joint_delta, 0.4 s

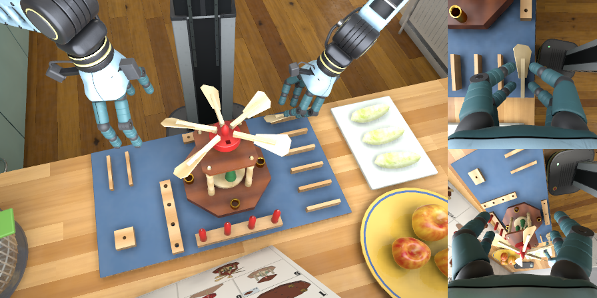R joints 90 39 -73 92 -84 98 61, 509 -138 243, 3 17 -98, -99 14 0, 99, tips 19 -58 131, 19 58 131, -19 58 131, -19 -58 131. L joints 60 78 -78 126 -89 57 -129, 384 198 64, 8 -45 -89, -98 -17 0, 20, tips 19 18 131, 19 -18 131, -19 -18 131, -19 18 131. Torso joints 784. Base. Camera 886 -4 738, -51 4 -86, 8 100 0

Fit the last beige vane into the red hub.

R500500500500500500500499t500500500i500499500m500500500r500501500 L492496495495492491499498t500500500i500501500m500501500r500499500
